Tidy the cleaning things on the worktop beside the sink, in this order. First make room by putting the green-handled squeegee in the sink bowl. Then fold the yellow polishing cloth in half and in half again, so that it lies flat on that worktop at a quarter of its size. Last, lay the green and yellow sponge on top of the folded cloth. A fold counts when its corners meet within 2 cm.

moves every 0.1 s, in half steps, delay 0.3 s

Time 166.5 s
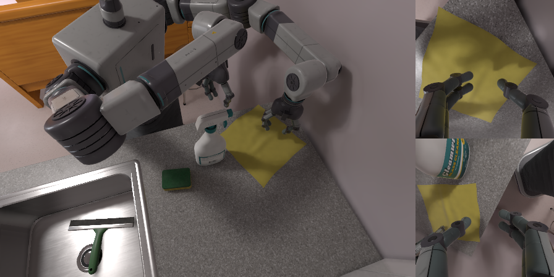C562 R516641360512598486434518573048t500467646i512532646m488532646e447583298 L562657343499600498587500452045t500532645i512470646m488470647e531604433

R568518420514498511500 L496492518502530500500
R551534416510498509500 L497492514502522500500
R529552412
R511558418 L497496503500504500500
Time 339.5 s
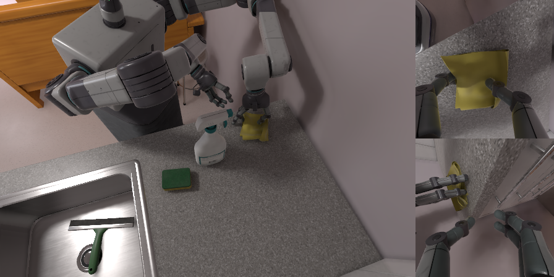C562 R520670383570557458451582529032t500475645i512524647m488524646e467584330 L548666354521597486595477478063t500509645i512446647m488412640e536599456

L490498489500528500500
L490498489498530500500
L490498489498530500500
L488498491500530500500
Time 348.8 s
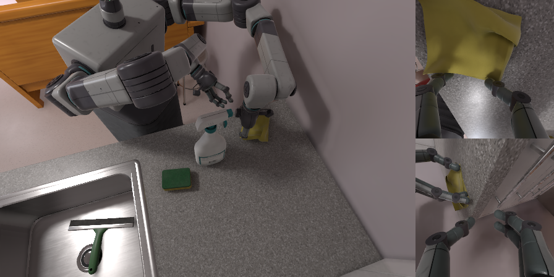C562 R520670382570557458451582529032t500475645i512524647m488524646e467584330 L533670346493600499500499400067t500508645i512437647m488412640e535608440

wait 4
L498498501498500500500
hold
hold
hold
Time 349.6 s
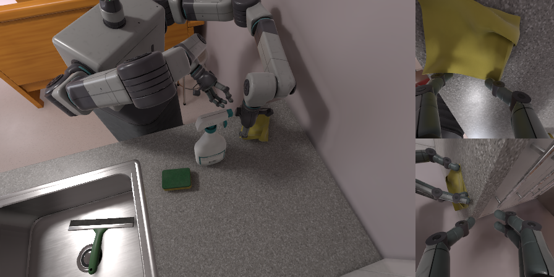C562 R520670382570557458451582529032t500475645i512524647m488524646e467584330 L533669346493600498500498400067t500509645i512437647m488412640e535608441

Li500498500
hold
hold
Li500498500
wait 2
Li500498500
hold
Li500498500
Li500498500
Li500498500
Li500498500
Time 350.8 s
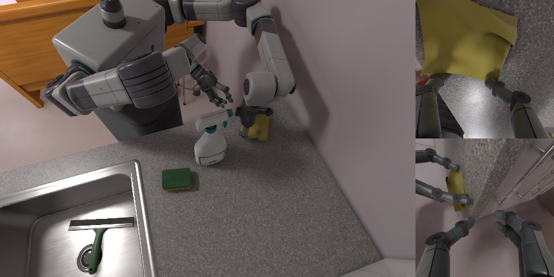C562 R520670382570557458451582529032t500475645i512524647m488524646e467584330 L533669346493600497500497400070t500508645i512431647m488412640e536608442

Li500500501
Li500499500
Li500499500
Lt500500499i500498500
hold
Lt500499500i500498500
Li500497499
hold
Li500497499
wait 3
L498502500502500500500
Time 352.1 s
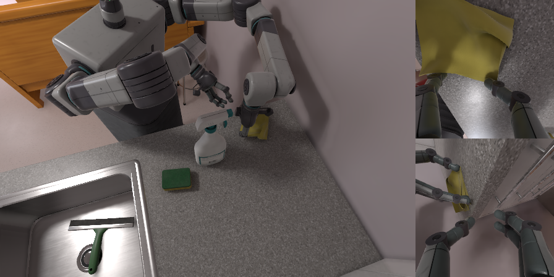C562 R520670382570557458451582529032t500475645i512524647m488524646e467584330 L533669346493600497500497400072t500507645i512425646m488412640e536608442

L498504500506500499500t500500499
hold
hold
L498500500
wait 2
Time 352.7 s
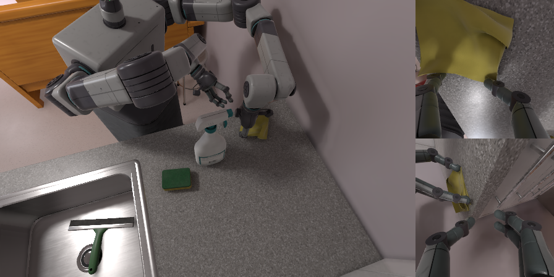C562 R520670382570557458451582529032t500475645i512524647m488524646e467584330 L533670346493600500500500400071t500507644i512425646m488412640e535608440

hold
hold
hold
L498500501498500500500
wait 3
Lt500506500
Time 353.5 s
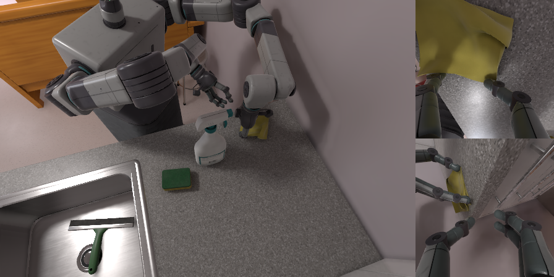C562 R520670382570557458451582529032t500475645i512524647m488524646e467584330 L533670346493600499500499400071t500507644i512425646m488412640e535609440

hold
Lt500506500
Lt500507500
hold
hold
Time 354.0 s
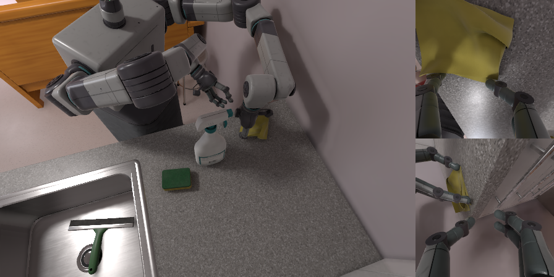C562 R520670382570557458451582529032t500475645i512524647m488524646e467584330 L533670346493600499500499400076t500511643i512425646m488412640e535609440

hold
hold
Lt500500501
hold
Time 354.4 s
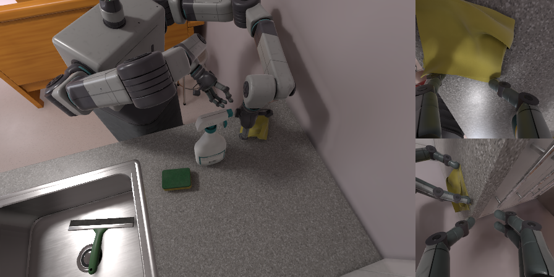C562 R520670382570557458451582529032t500475645i512524647m488524646e467584330 L533670346493600499500499400080t500516643i512425646m488412640e535609440

hold
hold
Lt500507500
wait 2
Lt500504500
Lt500503500
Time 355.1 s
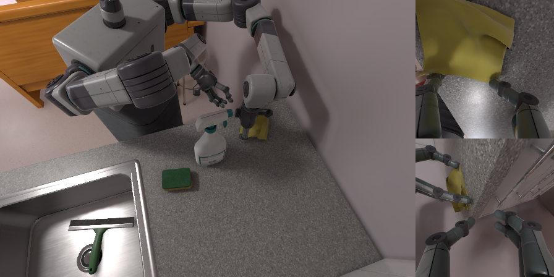C562 R520670382570557458451582529032t500475645i512524647m488524646e467584330 L533670346493600499500499400084t500519643i512425646m488412640e535609440

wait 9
Lt500505500
hold
hold
hold
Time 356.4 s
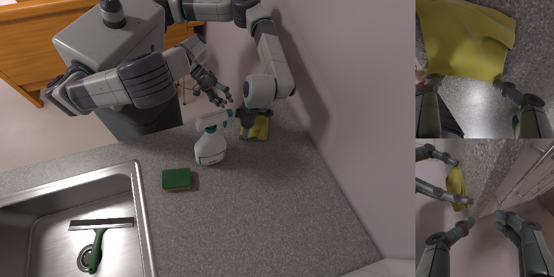C562 R520670382570557458451582529032t500475645i512524647m488524646e467584330 L533670346493600499500500400087t500523643i512425646m488412640e535609440

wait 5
L498496500
L498494500
L494492501
L489490502
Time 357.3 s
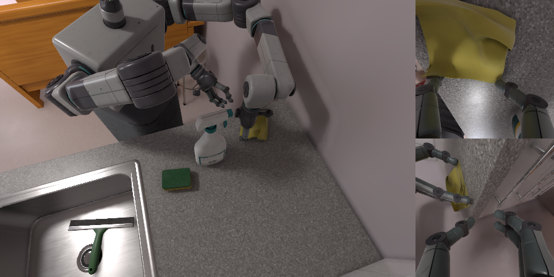C562 R520670382570557458451582529032t500475645i512524647m488524646e467584330 L533670346493600500500500400091t500527643i512425646m488412640e535608440

L484490500
L479490501
L473490502
L477488501
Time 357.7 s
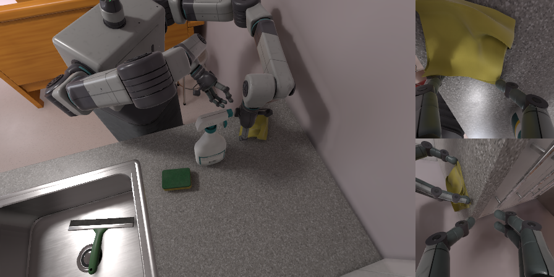C562 R520670382570557458451582529032t500475645i512524647m488524646e467584330 L532669346493600499500499400092t500527643i512425646m488412640e535608441

L485492501
hold
hold
L509484504501498496500
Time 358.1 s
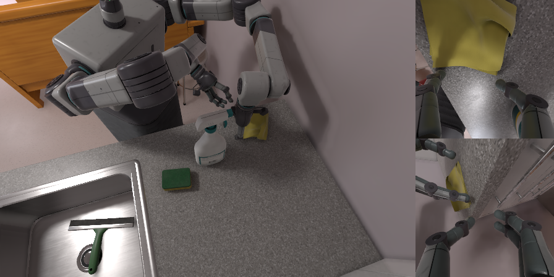C562 R520670382570557458451582529032t500475645i512524647m488524646e467584330 L528667346493600499500499400092t500527643i512425646m488412640e535607441

L524468510502494490500
L543458525504492482500
L554460542506488477500
L558474559506488473500
